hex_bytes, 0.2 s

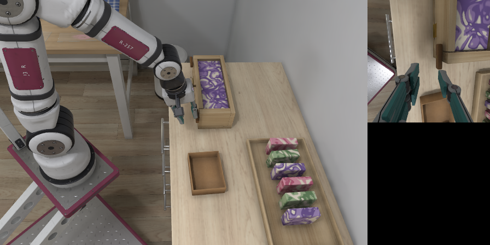R 37 698 579, 26 96 12, 96 -27 3, 33. Camera 1663, 3 79 62, 100 -4 0

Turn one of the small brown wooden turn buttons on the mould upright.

7EF80B8F1800800800B8B
